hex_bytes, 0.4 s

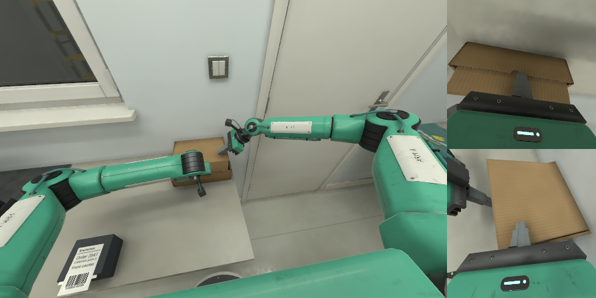R -15 499 509, -70 72 3, -6 -10 99, 0. L -115 546 418, -8 87 49, -99 -1 -16, 0. Base. Camera 646, 0 69 73, 100 0 0

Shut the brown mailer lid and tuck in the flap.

7AC7DD853811824817F928528067A1800800800FB8800800800
